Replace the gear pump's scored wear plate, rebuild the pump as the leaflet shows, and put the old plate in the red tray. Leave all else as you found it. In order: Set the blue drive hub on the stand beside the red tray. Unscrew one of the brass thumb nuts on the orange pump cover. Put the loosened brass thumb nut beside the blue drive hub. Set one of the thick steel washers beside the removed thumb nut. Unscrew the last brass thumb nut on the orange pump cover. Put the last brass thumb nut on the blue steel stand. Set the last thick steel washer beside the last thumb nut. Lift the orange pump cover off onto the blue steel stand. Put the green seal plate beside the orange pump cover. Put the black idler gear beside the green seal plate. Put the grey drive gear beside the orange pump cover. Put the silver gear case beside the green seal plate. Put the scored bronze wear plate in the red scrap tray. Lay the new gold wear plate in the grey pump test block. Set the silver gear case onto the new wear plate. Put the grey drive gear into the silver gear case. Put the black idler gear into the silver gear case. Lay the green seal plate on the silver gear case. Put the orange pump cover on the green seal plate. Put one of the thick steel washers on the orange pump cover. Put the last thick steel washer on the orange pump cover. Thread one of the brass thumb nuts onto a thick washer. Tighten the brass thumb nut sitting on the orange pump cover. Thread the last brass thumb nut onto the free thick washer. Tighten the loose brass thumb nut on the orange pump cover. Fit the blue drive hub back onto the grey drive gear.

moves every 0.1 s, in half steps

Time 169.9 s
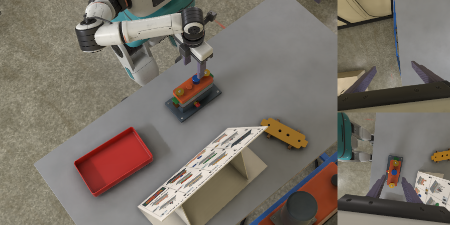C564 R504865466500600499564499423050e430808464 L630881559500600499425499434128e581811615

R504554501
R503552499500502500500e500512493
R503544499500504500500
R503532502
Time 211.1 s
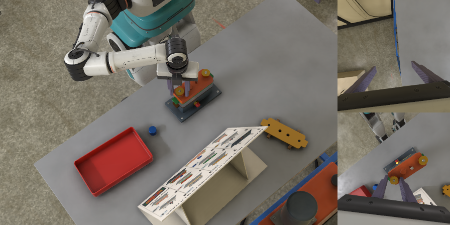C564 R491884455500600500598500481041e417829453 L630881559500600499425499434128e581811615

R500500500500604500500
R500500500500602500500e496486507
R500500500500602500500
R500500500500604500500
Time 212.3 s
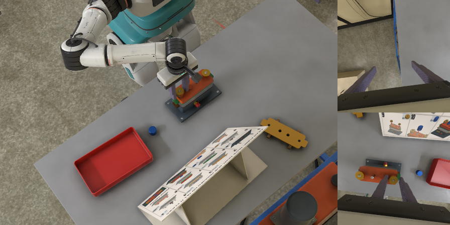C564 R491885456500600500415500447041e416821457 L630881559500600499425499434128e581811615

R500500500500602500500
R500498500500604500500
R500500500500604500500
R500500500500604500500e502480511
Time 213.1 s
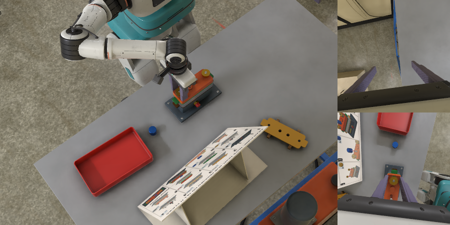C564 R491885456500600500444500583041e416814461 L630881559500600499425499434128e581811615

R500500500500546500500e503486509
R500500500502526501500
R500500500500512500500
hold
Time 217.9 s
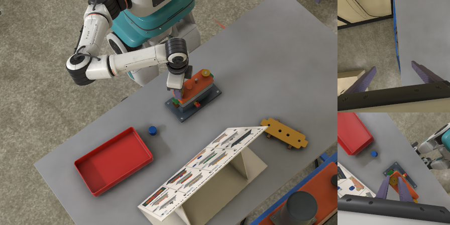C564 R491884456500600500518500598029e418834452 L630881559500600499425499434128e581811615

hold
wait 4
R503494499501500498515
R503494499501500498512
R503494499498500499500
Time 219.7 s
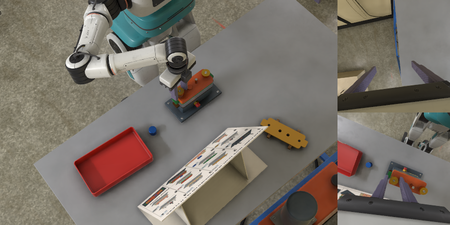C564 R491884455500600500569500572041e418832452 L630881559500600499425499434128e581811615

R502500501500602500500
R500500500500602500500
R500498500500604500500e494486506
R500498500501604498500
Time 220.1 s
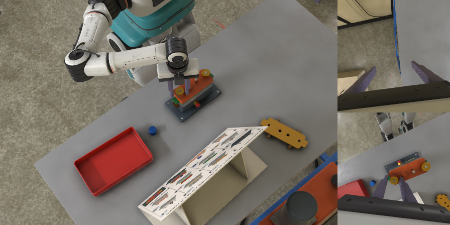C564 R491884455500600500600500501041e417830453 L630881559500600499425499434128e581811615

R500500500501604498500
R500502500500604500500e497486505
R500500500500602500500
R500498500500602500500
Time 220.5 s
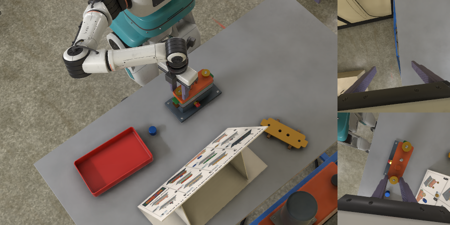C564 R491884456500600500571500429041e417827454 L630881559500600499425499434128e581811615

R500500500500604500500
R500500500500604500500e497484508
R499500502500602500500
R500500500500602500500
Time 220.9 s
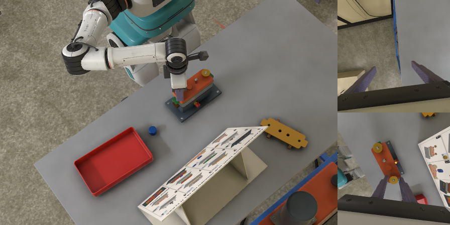C564 R491884456500600500499500400041e416825455 L630881559499600499425499434128e581811615

R500502500500604500500
R500500500500604500500e497482508
R500500500500604500500
R500500500500604500500
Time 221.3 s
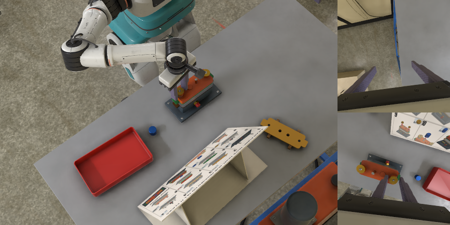C564 R491884456500600500428500431041e416821457 L630881559500600499425499434128e581811615

R500500500500602500500
R500500500500602500500e501480510
R500500500500604500500
R500500500500604500500
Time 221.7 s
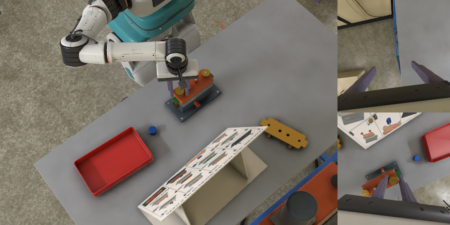C564 R491884456500600501400500504041e416818459 L630881559500600499425499434128e581811615

R501500498499602502500
R500500500499602502500e502478511
R500500500500602500500
R500500500500588500500
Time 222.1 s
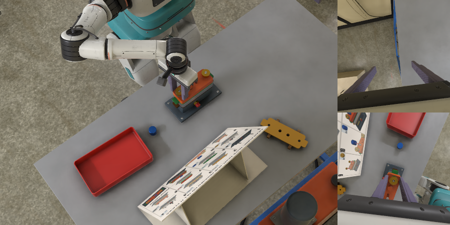C564 R491884456500600500432500573041e416814461 L630881559500600499425499434128e581811615

R500500500500568500500
R500500500500546500500
R500500500500528500500
R500500500500512500500
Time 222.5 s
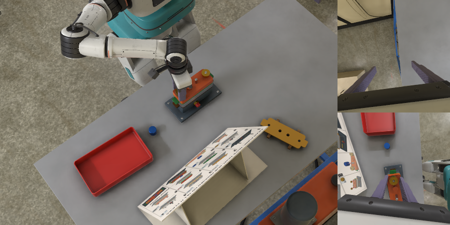C564 R491884456500600500465500594041e416812462 L630881559500600499425499434128e581811615

hold
R500500500500500500500
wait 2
R502500501
R503500502500500500460
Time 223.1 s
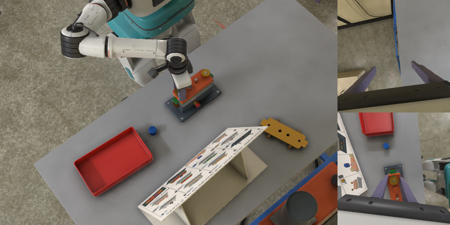C564 R492884456500600500466500594041e416812462 L630881559500600499425499434128e581811615

hold
hold
hold
hold
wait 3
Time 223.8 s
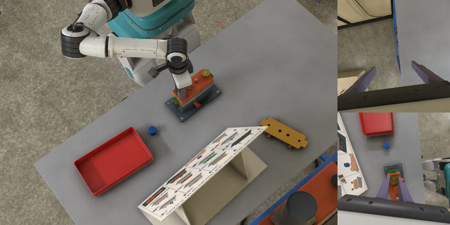C564 R492884456500600500466500594027e417812462 L630881559500600499425499434128e581811615

R500500500500478500500
R500500500500452500500e499504497
R498500499500426500500
R498500499500406500500
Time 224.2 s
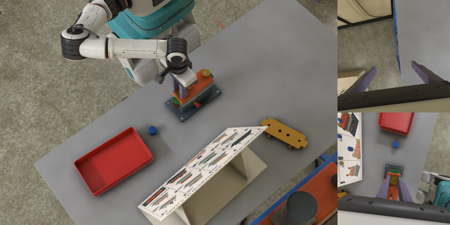C564 R492884456500600500430500571027e417814461 L630881559500600499425499434128e581811615

R498500499500396500500
R500500500500394500500e498516492
R500500500500396500500
R500500500500396500500
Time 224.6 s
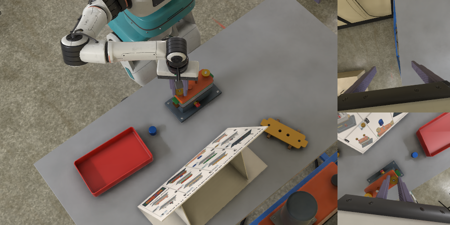C564 R491884457500600500400500498027e416818459 L630881559500600499425499434128e581811615

R500500500500396500500
R500498500500394500500e502512494
R501498498500394500500
R501498498500396500500
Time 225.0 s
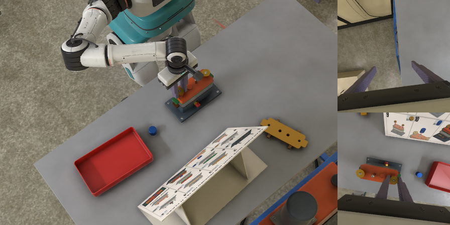C564 R491884456500600500432500426027e416821457 L630881559500600499425499434128e581811615

R503498499500396500500
R502498501500394500500e502510497
R502498501500394500500
R502498501500396500500
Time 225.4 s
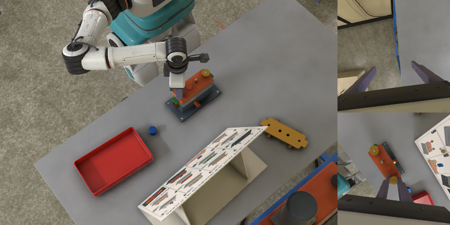C564 R491884456500600499506499400027e417825455 L630881559500600499425499434128e581811615

R502500501500396500500e502510494
R502500501500396500500
R502500501500394500500
R502500501502394501500
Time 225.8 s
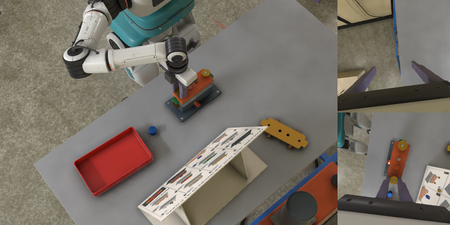C564 R491884456500600499577499436027e417828454 L630881559500600499425499434128e581811615

R502500501502396501500e502508497
R499498502500396500500
R499498502500394500500
R500500500502394501500
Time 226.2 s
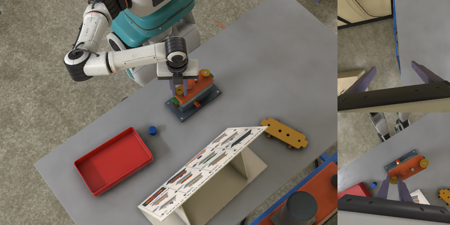C564 R491884455500600499599500511027e417830453 L630881559500600499425499434128e581811615

R500500500502396501500e502508497
R499500502500396500500
R497498501500396500500
R499500502500398500500
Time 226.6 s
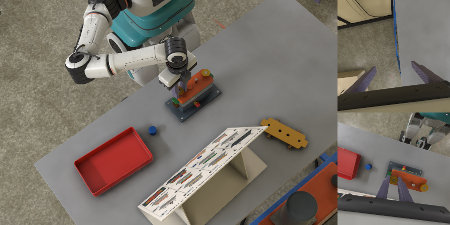C564 R492883455501600500561499579027e418833452 L630881559500600499425499434128e581811615

R499500502499412502500e503504499
R497500501499430502500
R497498501500456500500
R497498501500478500500
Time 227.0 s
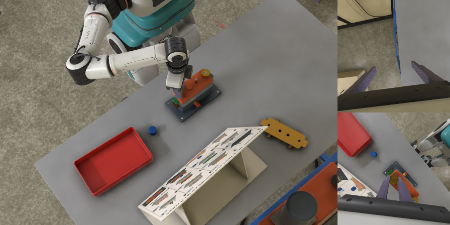C564 R492883456501600500520500598027e418834452 L630881559499600499425499434128e581811615

R497500501502490501500
hold
hold
R497494501
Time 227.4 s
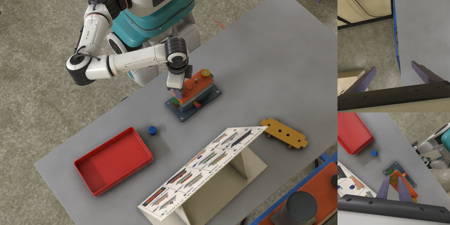C564 R492883456501600501517499599027e418834452 L630881559500600499425499434128e581811615

R497488501
R497484501
R497486501
R497486501
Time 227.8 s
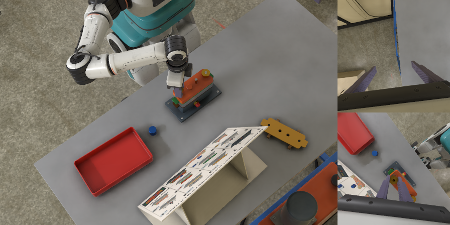C564 R492881456501600501517499599027e419833452 L630881559500600499425499434128e581811615

R497484501499504502500
R493474500500514500500
R485466497500524500500
R473474494500532500500
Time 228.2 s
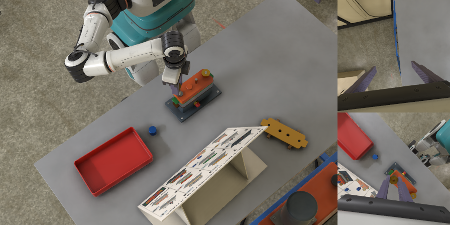C564 R489875455500600500530500595027e418831453 L630881559500600499425499434128e581811615

R464488493500536500500
R462496492500536500500e464498507
R463500490500536500500
R465500491499536502500
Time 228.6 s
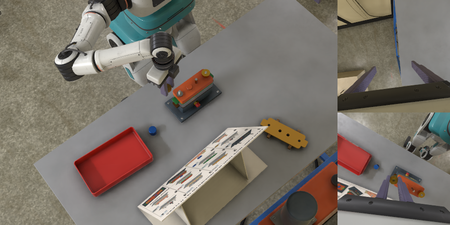C564 R481874453501600500555500583027e410831454 L630881559499600499425499434128e581811615

R467502492501538503500
R467502492502538501500
R468500493500536500500
R470500495500536500500
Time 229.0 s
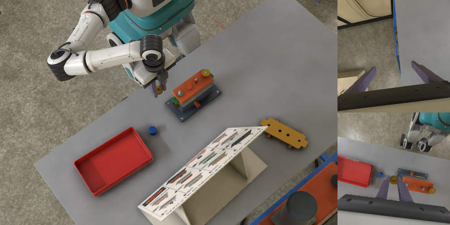C564 R473874452500600500577500564027e404833455 L630881559500600499425499434128e581811615

R470502495500536500500
R470504495500536500500
R472504496500536500500
R472506496502536501500e475502509
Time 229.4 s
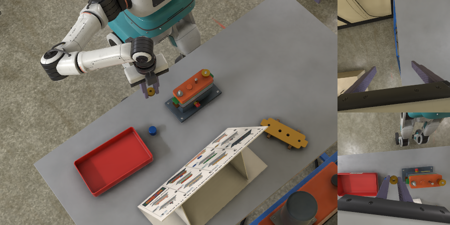C564 R467875451501600500592500540027e398835457 L630881559500600499425499434128e581811615

R473508494502536501500
R476510493500538500500
R476512493499538502500
R474514495499536502500
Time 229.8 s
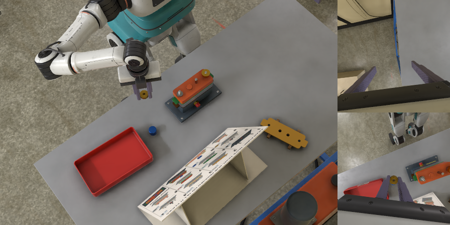C564 R461878449500600500599500512027e392837459 L630881559500600499425499434128e581811615

R476518496500536500500
R478520497500536500500
R479522498500536500500
R485526497500536500500
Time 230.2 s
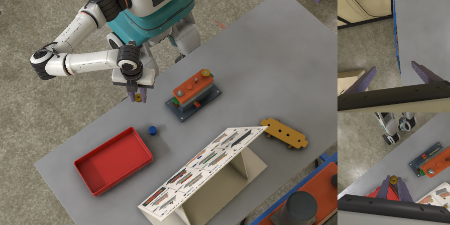C564 R456883449500600500599500484027e387841461 L630881559500600499425499434128e581811615

R488526497500536500500
R491526499500538500500
R494528498500538500500
R496532499500536500500
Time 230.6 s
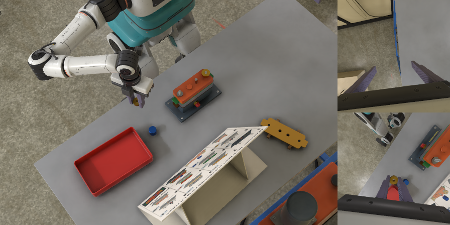C564 R454889448500600500590500456027e384843462 L630881559500600499425499434128e581811615

R497532498500536500500
R498536499500536500500
R500540500498536499500
R500546500498536499500
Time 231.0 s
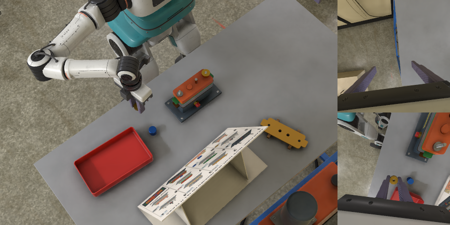C564 R454898448500600499574500432027e383846463 L630881559500600499425499434128e581811615

R500550500501534498500
R501552503501524498500
R501548503500512500500
R500538500
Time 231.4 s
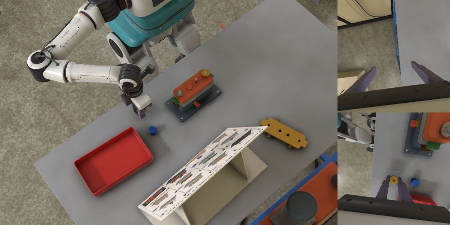C564 R454909449500600500562500422027e381849464 L630881559500600499425499434128e581811615

R500526500
R498516499
R500508500
R500504500
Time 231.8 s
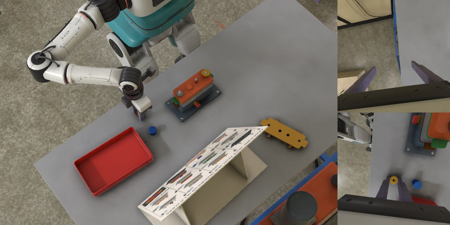C564 R454912448500600500563500422027e381850464 L630881559500600499425499434128e581811615

hold
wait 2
R500498500500500500515
R500498500500500500514
hold
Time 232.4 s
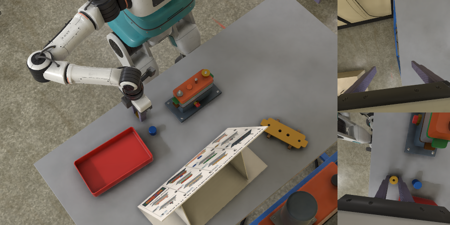C564 R454912448500600500563500422041e381850464 L630881559500600499425499434128e581811615

hold
hold
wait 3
R500482500
R502460501
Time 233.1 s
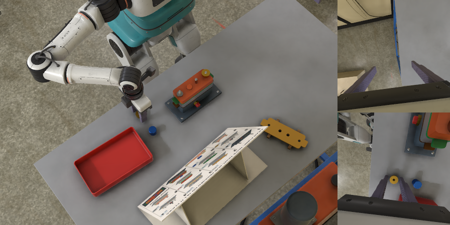C564 R454911448500600500563500422041e381849464 L630881559500600499425499434128e581811615

R502440501e506480499
R501426503500500500497
R499416502500500500507
R502416501
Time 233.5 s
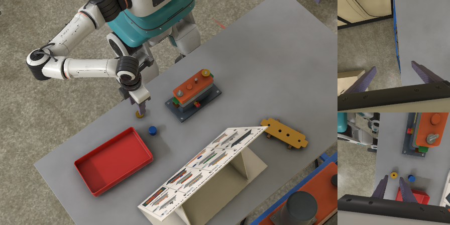C564 R454895449500600499563499422040e382845463 L630881559500600499425499434128e581811615

R512420503
R527426506
R549440509
R569458512e562452479
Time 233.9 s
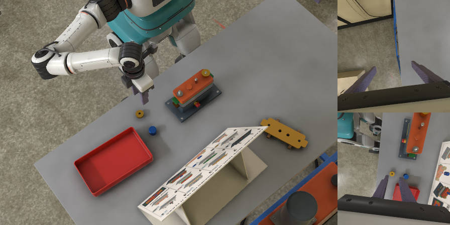C564 R460878450500600500563500422038e391838460 L630881559500600499425499434128e581811615

R578478513
R582492514
R581500515
R581502515
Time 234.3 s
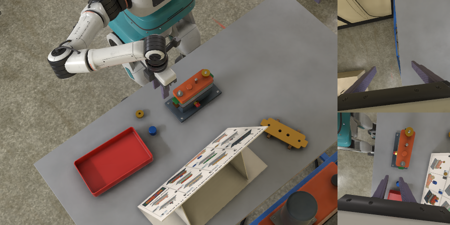C564 R478875453499600500563500422038e407830455 L630881559500600499425499434128e581811615

R570510513
R555520510
R534528506e524498497
R517532504
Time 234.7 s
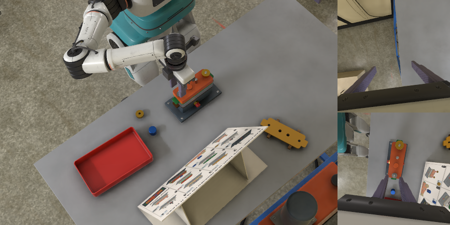C564 R490879456499600500563500422038e417828454 L630881559500600499425499434128e581811615

R505528503
R502520501
R500510500
hold
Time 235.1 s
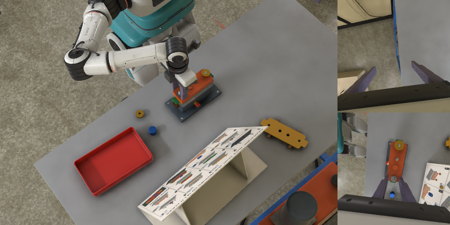C564 R491884456500600500563500422038e417829453 L630881559500600499425499434128e581811615

hold
R500500500
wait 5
R498506499
R498510496
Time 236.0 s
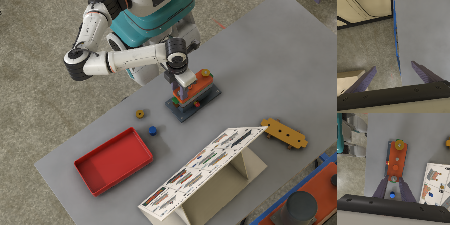C564 R491885456500600500563500422038e417830453 L630881559500600499425499434128e581811615

R499512497
R500512500
R500510500
R500508500
hold
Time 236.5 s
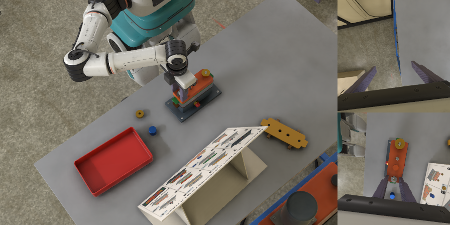C564 R491887456500600500563500422038e417831453 L630881559500600499425499434128e581811615

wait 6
R500508500500500500462
hold
hold
hold
hold
hold
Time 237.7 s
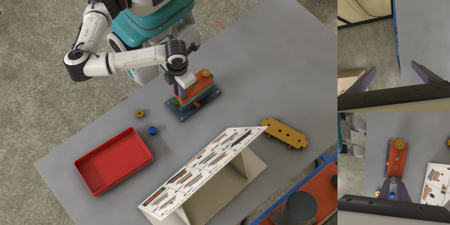C564 R491887456500600500563500422021e417831453 L630881559500600499425499434128e581811615

hold
hold
R501500498
R501494498
R501486498
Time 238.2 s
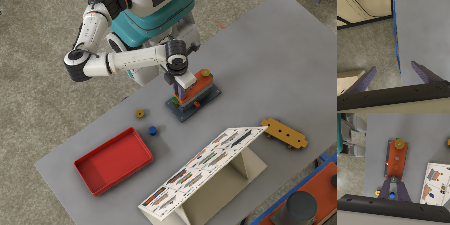C564 R491886455500600500563500422021e417831453 L630881559500600499425499434128e581811615

R500482500
R500482500
R500484500
R500484500
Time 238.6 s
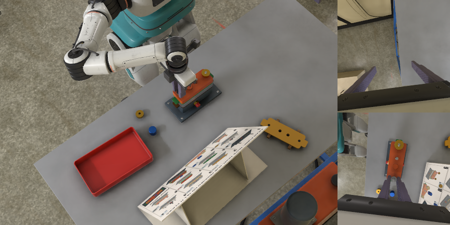C564 R491882455500600500563500422021e417829453 L630881559500600499425499434128e581811615

R498482499
R490474501
R479470503
R453482505
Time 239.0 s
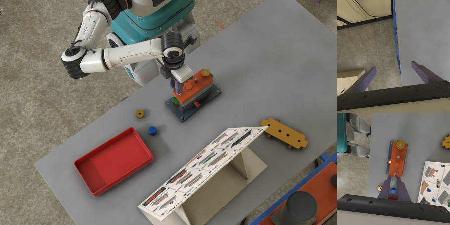C564 R487876456500600499563499422021e416828454 L630881559500600499425499434128e581811615

R426496506
R416506507e422518516
R419514506
R432538505
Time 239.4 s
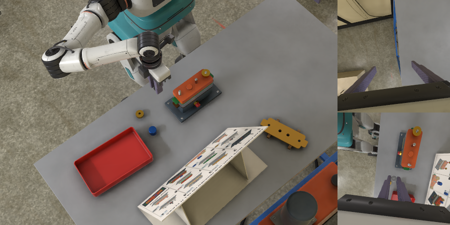C564 R470879457501600499563499422021e399832457 L630881559499600499425499434128e581811615

R448562502
R469580499
R488586499
R499582502
